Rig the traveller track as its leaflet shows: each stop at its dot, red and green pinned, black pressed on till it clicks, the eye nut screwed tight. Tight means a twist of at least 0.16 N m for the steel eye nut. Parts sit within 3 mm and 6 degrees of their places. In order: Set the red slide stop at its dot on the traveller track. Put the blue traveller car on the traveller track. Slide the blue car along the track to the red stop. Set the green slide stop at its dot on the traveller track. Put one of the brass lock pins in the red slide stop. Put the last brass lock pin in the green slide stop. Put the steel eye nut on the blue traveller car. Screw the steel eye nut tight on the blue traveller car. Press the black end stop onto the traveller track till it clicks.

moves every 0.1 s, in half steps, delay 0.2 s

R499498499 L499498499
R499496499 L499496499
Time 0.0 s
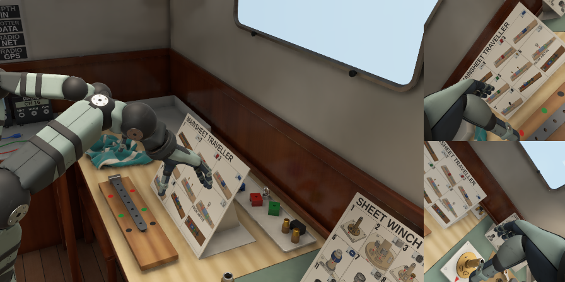C526 R489623444500600500589500546081t513490603i518589604m503589605r489590602e422593385 L448649538499600500412500452080t513510603i518411604m503411605r489410602e356596522

R499490499e501490501 L497488500e503490500
R497478500e503478500 L497478500e501478501
R496466499e503468500 L499468499e503468503
R497458497e503462503 L497460497e503462500
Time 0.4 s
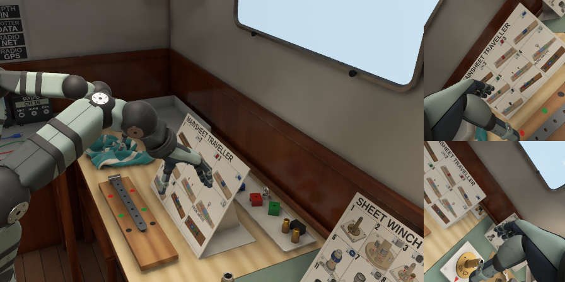C526 R489622444500600500589500546081t513490603i518589604m503589605r489590602e422592385 L448647538499600500412499452080t513510603i518411604m503411605r489410602e356595522

R499450499e500458506 L499450499e503458497
R497446500e499456510 L497444500e501456496
R497450500e499456507 L497450500e503458497
R499456499e500458503 L497456500e503458500
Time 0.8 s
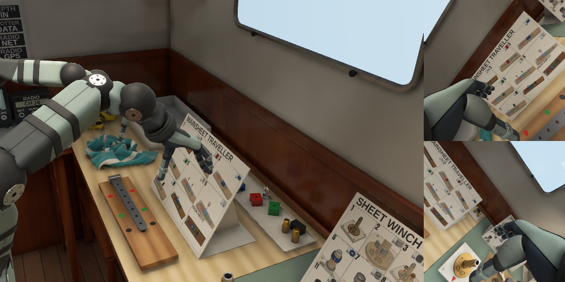C526 R489613444500600500589500546081t513490603i518589604m503589605r489590602e422584385 L448638537499600500412500452080t513510603i518411604m503411605r489410602e356587522

R499458499e503458500 L499458499e504458501
R499456499e503458500 L499456499e504458501
R497456500e503458503 L499456499e503458500
R497458500e501458501 L499458499e503458500
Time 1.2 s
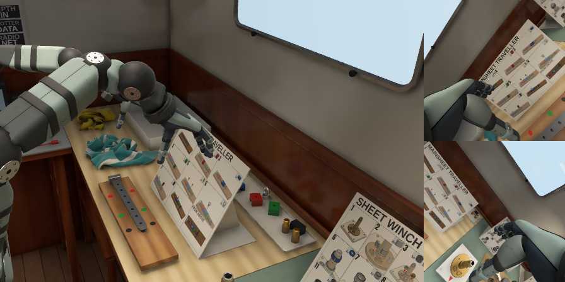C526 R489603444500600500589500546081t513490603i518589604m503589605r489590602e421575386 L448628538499600500412499452080t513510603i518411604m503411605r489410602e356578522

R496458499e501458501 L497456497e503458500
R497458497e503460500 L496458499e501460501
R499456499e503460503 L497456500e503460500
R499456499e501458504 L499456499e503458500
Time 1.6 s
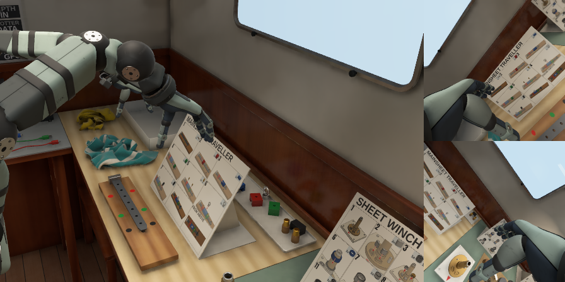C526 R489594444500600500589500546081t513490603i518589604m503589605r489590602e421566386 L448619537499600500412499452080t513510603i518411604m503411605r489410602e356569522

R497456500e503458503 L499456499e503458500
R497458500e503458500 L499458499e504458501
R499456499e501458501 L497456500e504458501
R497458497e503458500 L499458499e504458501
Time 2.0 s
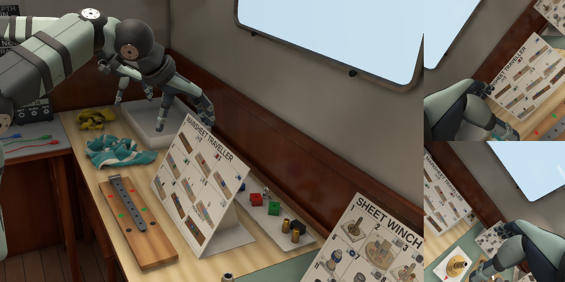C526 R489585444500600500589500547081t513490603i518589604m503589605r489590602e421557386 L448610538499600500412500452080t513510603i518411604m503411605r489410602e356560522

R497454497e503458503 L497454497e503458500
R499458499e503458503 L497458497e503458500
R499460499e501458501 L497458500e503458500
R497464500e506460497 L497464500e504460504
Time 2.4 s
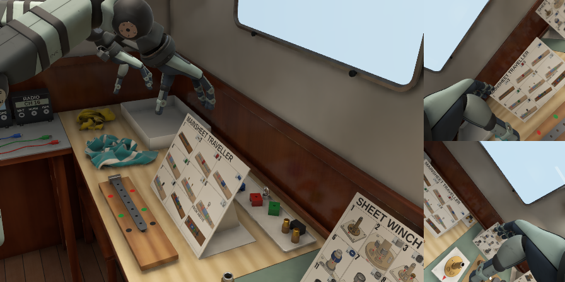C526 R489576444500600500589500547081t513490603i518589604m503589605r489590602e421548386 L448601537499600500412499452080t513510603i518411604m503411605r489410602e356551522

R496472499e507464493 L499472499e503464506
R497484497e506478497 L499484499e504478504
hold
R499498499
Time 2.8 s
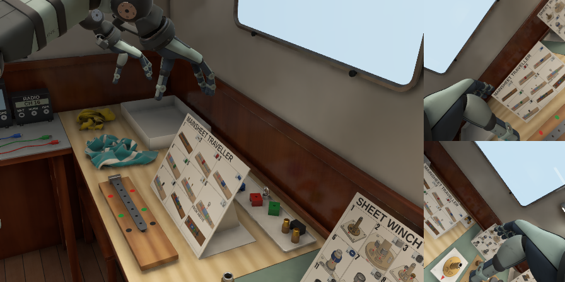C526 R489569444500600500589500547081t513490603i518589604m503589605r489590602e422539385 L448594538499600500412500452080t513510603i518411604m503411605r489410602e356542522

hold
hold
hold
R501520487500490500500t500502501i500498501m500497500r500497500
R510548476500478500500t500506501i500494501m500494500r500494500e543530445
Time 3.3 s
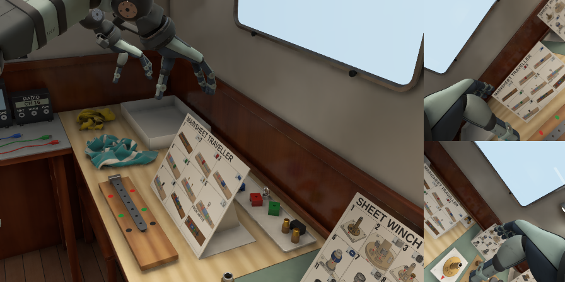C526 R489569444500600500589500546081t513490603i518589604m503589605r489590602e422539384 L448594538499600500412499452080t513510603i518411604m503411605r489410602e356541522

R518580459500464500500t500509501i500491501m500491500r500491500e571560416 L499498496
R526600447500454500500t500511500i500490500m500489500r500490500e586586405
R526610442501450501500t500505500i500496500m500495500r500495500e573596409
R524610445501448501500t500505500i500496500m500495500r500495500e550588423
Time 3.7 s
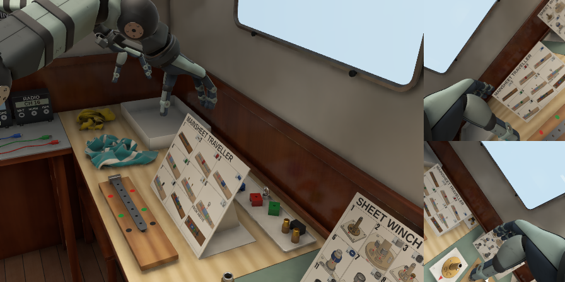C526 R491579440500600500581500559076t513495604i518583606m503584605r490584602e430545374 L448594538499600500412500452080t513510603i518411604m503411605r489410602e356541522

R521610445500448500500t500505500i500497500m500498500r500496500e533580438
R519610443499448499500t500516500i500491500m500495500r500497500
R517610446500448500500t500501500i500499500m500498500
R518606450500450500500i500501500
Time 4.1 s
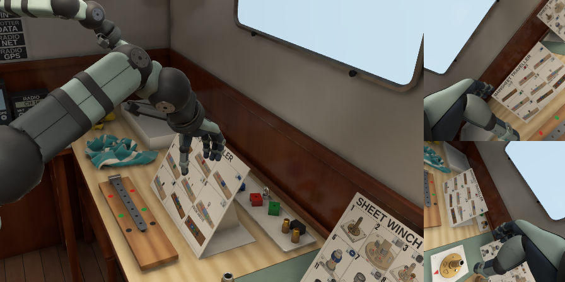C526 R497600429500600500557500582063t513502604i518577605m503577605r490578602e442564356 L449594537499600500412499452080t513510603i518411604m503411605r489410602e356541522

R515590459501458499500i500503500
R510568470501468499500
R504534484500482500500
R499510496
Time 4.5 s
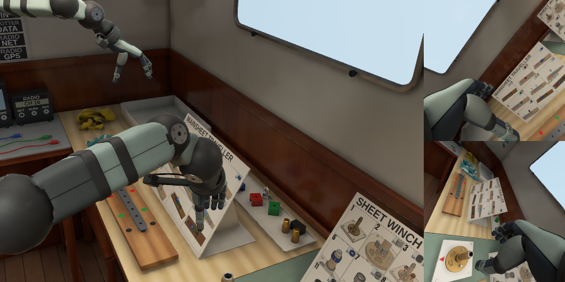C526 R502625417500600501521499598057t513505605i518575605m503575605r490575602e445575351 L448594537499600500412500452080t513510603i518411604m503411605r489410602e356541522

hold
hold
hold
hold
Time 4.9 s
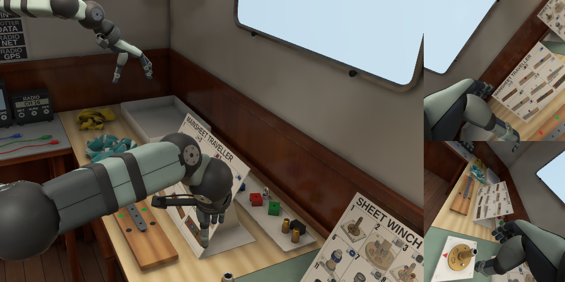C526 R502630415500600501512499599058t513504604i518575605m503575605r490575602e447576351 L448594537499600500412499452080t513510603i518411604m503411605r489410602e356541522

R497496500
R494494500
hold
hold
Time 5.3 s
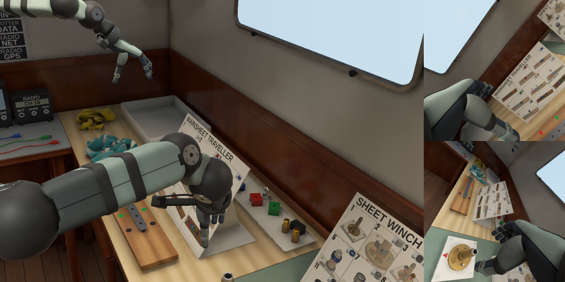C526 R502630415499600501513499599058t513504604i518575605m503575605r490575602e447576351 L448594537499600500412499452080t513510603i518411604m503411605r489410602e356541522

hold
hold
E492502
E471507
E438514
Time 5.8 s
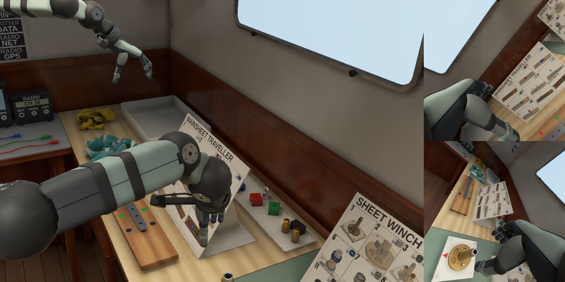C526 R502629415500600501513499599058t513504604i518575605m503575605r490575602e446576351 L448594537499600500412499452080t513510603i518411604m503411605r489410602e356541522

E404522
E378528
E364531
E365531
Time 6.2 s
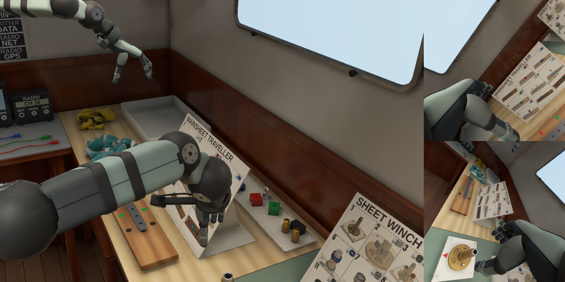C526 R502629415500600501513499599058t513504604i518575605m503575605r490575602e446576351 L448594537499600500412499452080t513510603i518411604m503411605r489410602e356541522

E381527
E410521
E446512
hold
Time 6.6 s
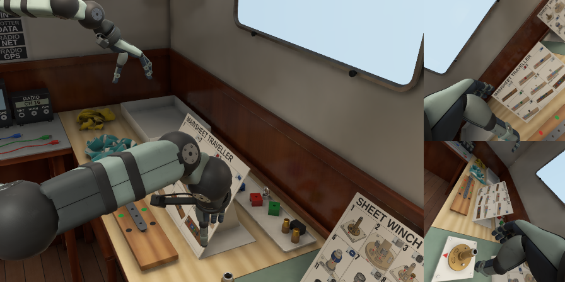C526 R502629415500600501513499599058t513504604i518575605m503575605r490575602e446576351 L448594537499600500412499452080t513510603i518411604m503411605r489410602e356541522

hold
hold
hold
hold
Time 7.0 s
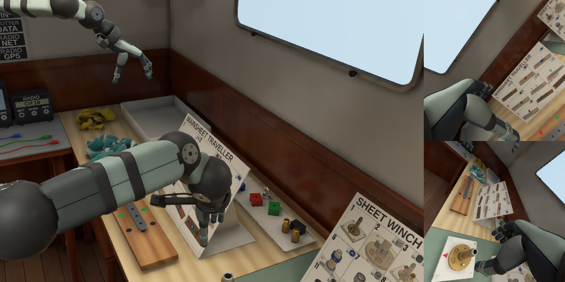C526 R502629415500600501513499599058t513504604i518575605m503575605r490575602e446576351 L448594537499600500412499452080t513510603i518411604m503411605r489410602e356541522

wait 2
B504501503
B511503508
R499500504 B519505513
B526507518
B533509522
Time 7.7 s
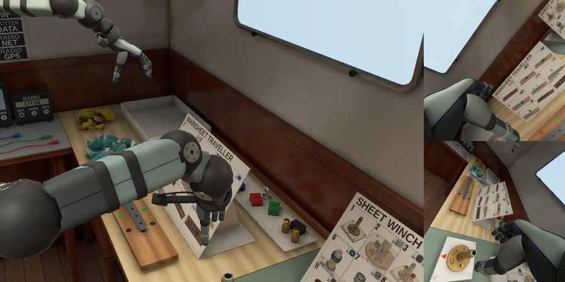C526 R503629417500600501512499599058t513504604i518575605m503575605r490575602e449576353 L448593539500600501413500451080t513510603i518411604m503411605r489410602e356541524

B539511527
B543512530
B548513534
B552515536
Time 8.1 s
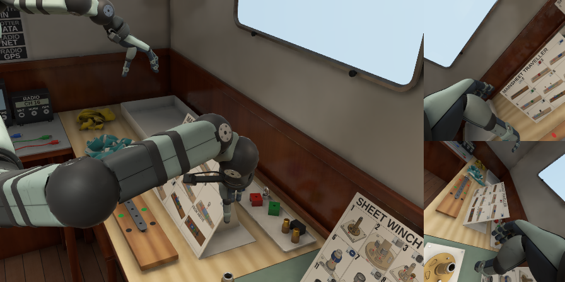C526 R515629437499600501506499600058t513504604i518575605m503575605r490575602e464576369 L452594555499600500416499446080t513510603i518411604m503411605r489410602e361542533

B554516538
B555516539
B557516540
B556516540
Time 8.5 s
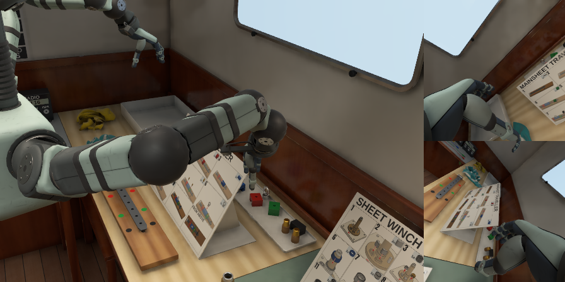C526 R529629469499600501495499600058t513504604i518575605m503575605r490575602e486576396 L454594580499600500422500438080t513510603i518411604m503411605r489410602e366541549

B555516539
B552515537
B548514533
B544512530
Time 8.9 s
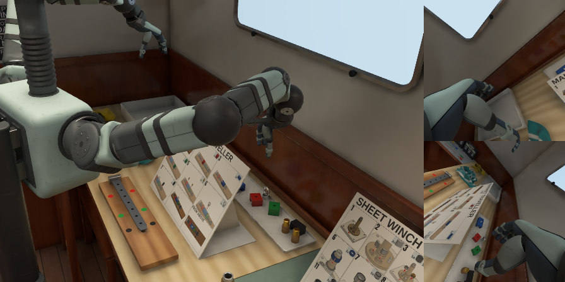C526 R541629507499600500483499599058t513504604i518575605m503575605r490575602e507576429 L454594608499600500430499429080t513510603i518411604m503411605r489410602e370541567

B539511527
B533509524
B527507519
B520505514
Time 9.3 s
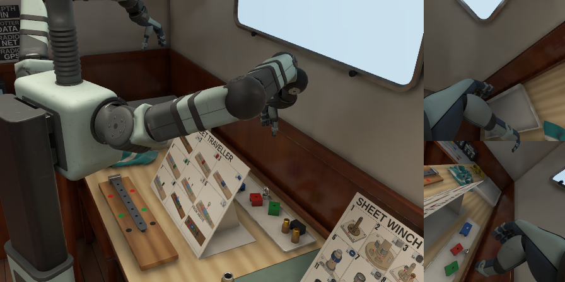C526 R548629538499600500474500597058t513504604i518575605m503575605r490575602e520576457 L452594631499600500437499423080t513510603i518411604m503411605r489410602e371541582

B513503509
hold
hold
hold
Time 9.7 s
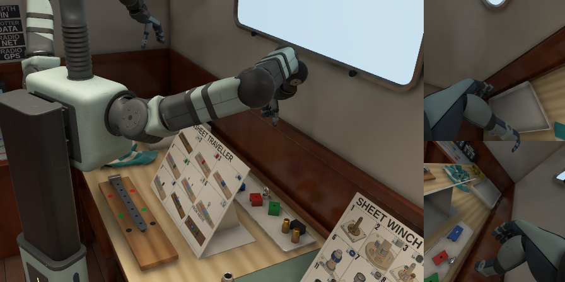C526 R550629553499600500470500595058t513504604i518575605m503575605r490575602e526576471 L450594642499600500440499420080t513510603i518411604m503411605r489410602e372541588

R496520499
R497548505
R498578508
R497596503
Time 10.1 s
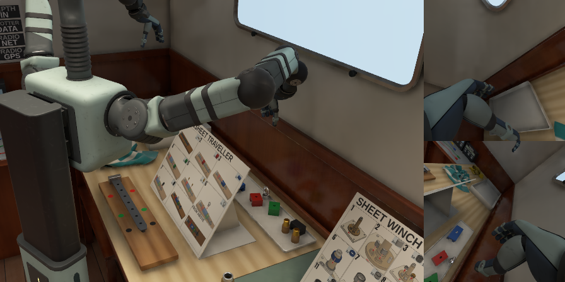C526 R550629552499600501470499595058t513504604i518575605m503575605r490575602e527577471 L449594640499600500440500420080t513510603i518411604m503411605r489410602e372541589

R494610500
R491614502
R491614502
R493608502
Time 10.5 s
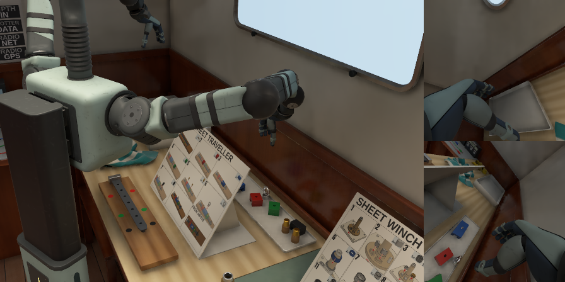C526 R550647554499600500470500595058t513504604i518575605m503575605r490575602e530584471 L450594642499600500440499420080t513510603i518411604m503411605r489410602e372541589

R489598501501504498500
R486590498501508498500
R479576492502514499500e507540498
R476564490502518499500
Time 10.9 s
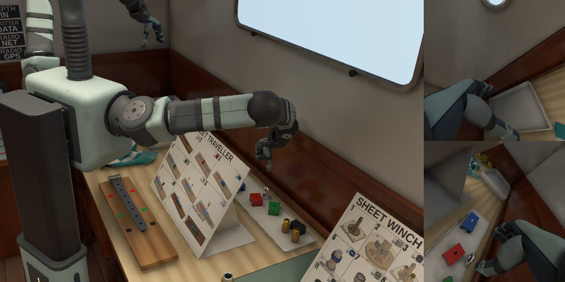C526 R548674554499600500471500596058t513504604i518575605m503575605r490575602e533592476 L450594641499600500440500420080t513510603i518411604m503411605r489410602e372541589

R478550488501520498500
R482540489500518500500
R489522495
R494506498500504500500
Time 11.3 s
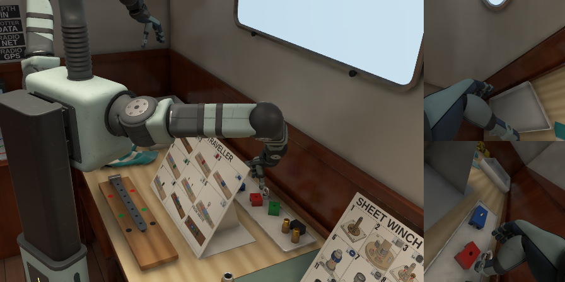C526 R545688552500600500482500598058t513504604i518575605m503575605r490575602e534599475 L450594641499600500440500420080t513510603i518411604m503411605r489410602e372541589

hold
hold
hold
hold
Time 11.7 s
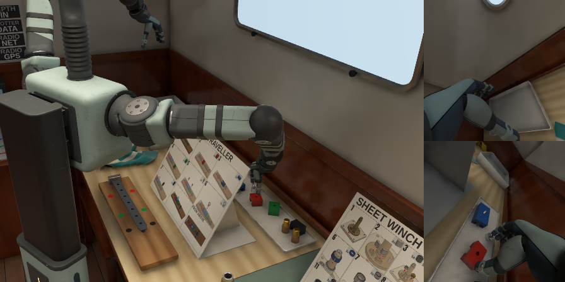C526 R544691552500600500488500599058t513504604i518575605m503575605r490575602e534600474 L450594641499600500440499420080t513510603i518411604m503411605r489410602e372541589

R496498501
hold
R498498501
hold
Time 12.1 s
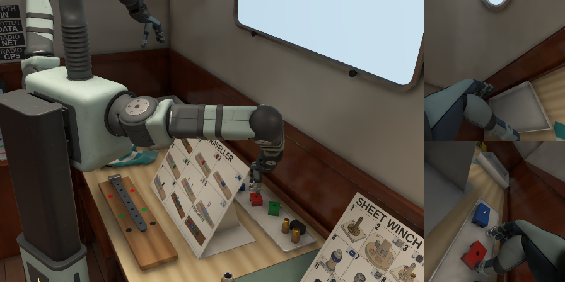C526 R543691552500600501487499599058t513504604i518575605m503575605r490575602e534600474 L450594641499600500440500420080t513510603i518411604m503411605r489410602e372541589

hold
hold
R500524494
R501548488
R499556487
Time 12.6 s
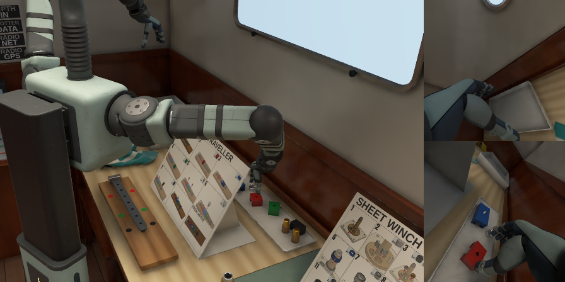C526 R543691552500600501487499599058t513504604i518575605m503575605r490575602e534600475 L450594641499600500440499420080t513510603i518411604m503411605r489410602e372541589

R500544494
R497528497
R496510499
R498500501
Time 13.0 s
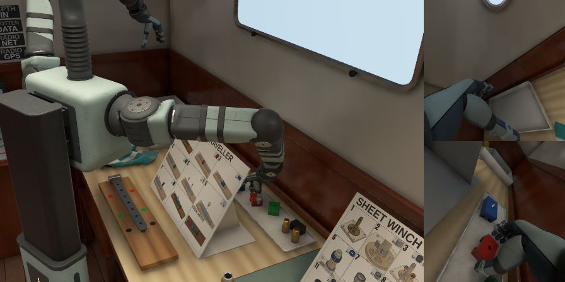C526 R544702550500600500487500599058t513504604i518575605m503575605r490575602e535604478 L450594641499600500440499420080t513510603i518411604m503411605r489410602e372541589

hold
hold
hold
Rt500504500i500497500m500497500r500497500
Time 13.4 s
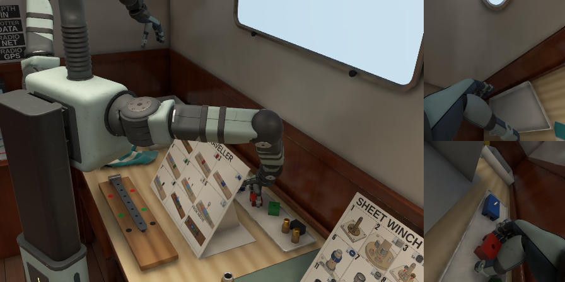C526 R544703550500600501487499599058t513504604i518575605m503575605r490575602e535605479 L450594641499600500440500420080t513510603i518411604m503411605r489410602e372541589

Rt500507500i500494500m500493500r500493500
Rt500510500i500491500m500490500r500490500
Rt500511500i500489500m500489500r500489500
Rt500504500i500498500m500499500r500495500
Rt501517497i500492499m500497499r500497500
Rt502532491i500485497m500493498r500496499
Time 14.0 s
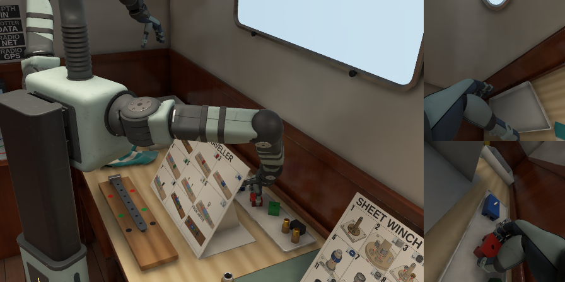C526 R544703550500600500487500599042t513512605i518566606m503566605r490566602e535605479 L450594641499600500440499420080t513510603i518411604m503411605r489410602e372541589

Rt503539486i499479495m500489497r500494499
R496486499t503537486m500488496
R496466501t503539484i499475493m500484496r501494499
R503440505500492500500t503538485r501494499
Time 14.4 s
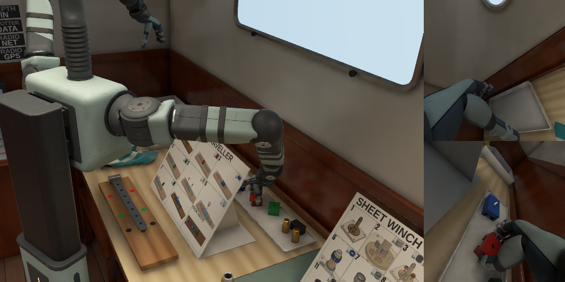C526 R544703550500600500487499599038t513515604i518566605m503566605r489564602e535605479 L450594641499600500440499420080t513510603i518411604m503411605r489410602e372541589

R512414509500482500500t502536486i500476493m501486496e495468486
R517396513500476500500t502532489i500480496m501487497r501496499
R517388513500476500500t501528491i500483496m501489497r501498500
R514384508498482499500t500525493i499485497m500490498
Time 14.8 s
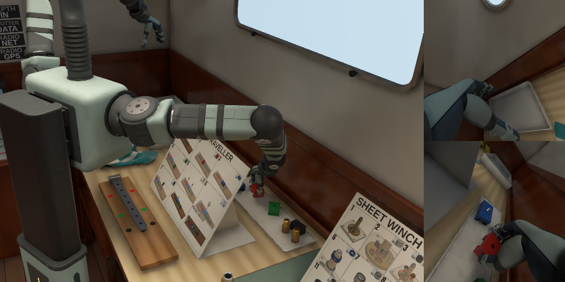C526 R545692551500600501481499598038t513515605i518566605m503565605r489561602e534600476 L450594641499600500440499420080t513510603i518411604m503411605r489410602e372541589

R507380504498490499500t500522495i499487498r501500500
R500376500t500521495m500491498
R496376499t501520495
R496378499i499488498
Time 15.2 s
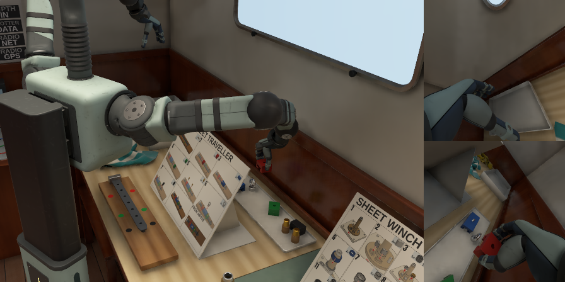C526 R549668553500600501469500595039t513515605i518566605m504566605r489560602e532590474 L450594641499600500440499420080t513510603i518411604m503411605r489410602e372541589

R498378499t501524494i499486497m500490498e484460498
R498392499t502529491i499483496m500489497r501499500
R498418499t503531490i499481496m500488497
R498446499t503532490r501498500
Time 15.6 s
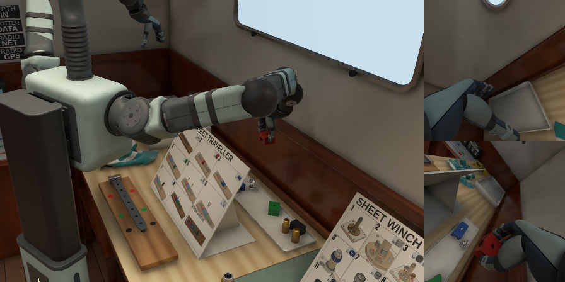C526 R549642553500600501469499595039t512515604i518566605m504566605r489560602e528581471 L450594641499600500440500420080t513510603i518411604m503411605r489410602e372541589

R497476497
Rt502531490
Rt502530491i499482496
R498500499t502528492i499483496
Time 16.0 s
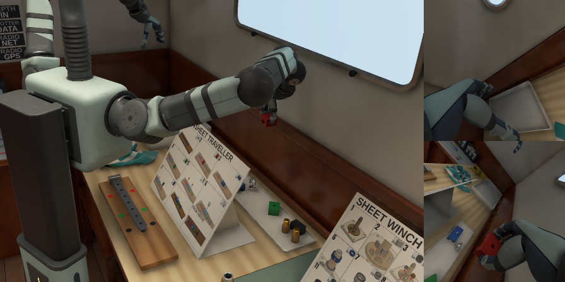C526 R549630553500600500469500595038t513515604i518565605m504566605r489560602e526576471 L450594641499600500440499420080t513510603i518411604m503411605r489410602e372542589

Rt502526493i499484497m500489498 B499501500
Rt502525493i499485497 B492504497
Rm499490497 B482509492
Rt501518496i500489498m499492498r501500500 B471513487
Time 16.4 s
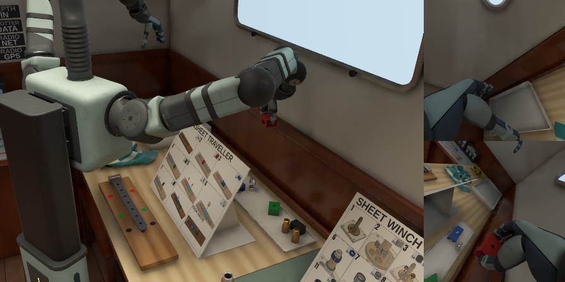C526 R549630553500600500468500595038t512515604i518565605m504566605r489560602e526576471 L450594641499600500440499420080t513510603i518411604m503411605r489410602e372542589

Rt501517497 B462517484
B454521481
Rt501519496 B449524478
Rt501521495i499489498 B443527475
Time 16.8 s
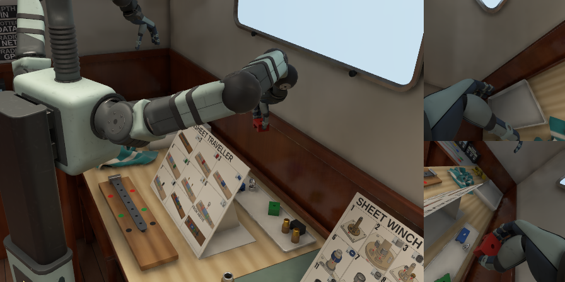C526 R540630543500600500472500596039t513514605i518565605m503565605r490559602e514576461 L444594634499600500438499422080t513510603i518411604m503411605r489410602e363541584

Rt502523495i499488498m500491498 B441529473
Rt502525493i499486497 B439530473
Rt502527493i499485497m500490497r500499500 B438529473
B438529473
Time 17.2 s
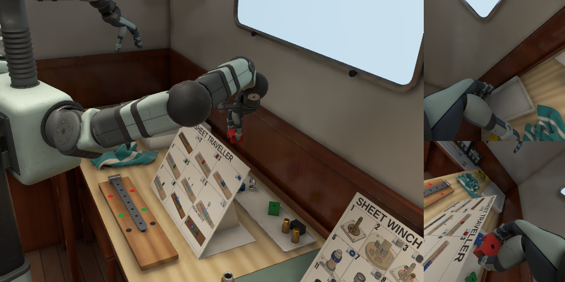C526 R518630521500600500479500598039t513514605i518565605m503565605r490560602e487576442 L429594619499600500432499426080t513510603i518411604m503411605r489410602e346542576

B442528474
B446526476
Rt502525493i499486497 B453522479
B460518483
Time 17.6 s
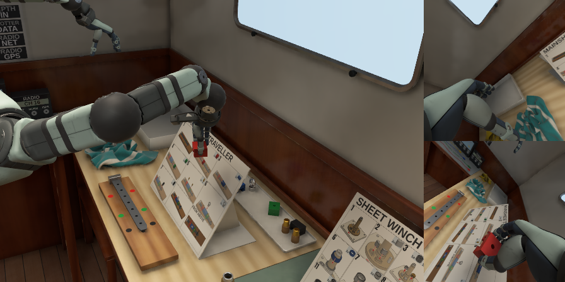C526 R493630500500600500486500599039t513514605i518565605m503565605r489559602e456576424 L412594604499600500427500432080t513510603i518411604m503411605r489410602e326542568

B468515486
Rt501524494m501491498 B478510490
B487506494
hold
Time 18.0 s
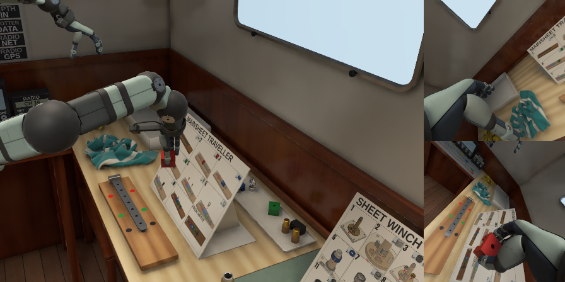C526 R475630487500600500492500600038t513514604i518565605m503565605r489559602e434576413 L399594596499600500423500436080t513510603i518411604m503411605r489410602e313542563

hold
hold
Rt501523495i499487498
hold
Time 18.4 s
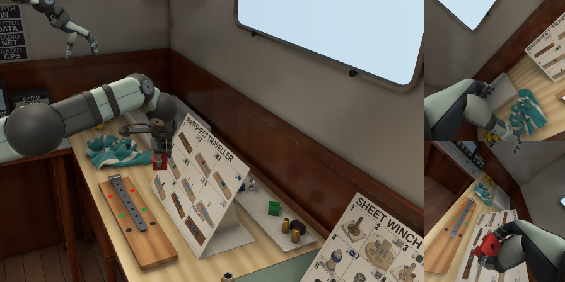C526 R472630484500600500493500600039t513514604i518565605m504565605r489559602e430576411 L397594594499600500422500437080t513510603i518411604m503411605r489410602e310542562

Rt500522495
hold
hold
hold
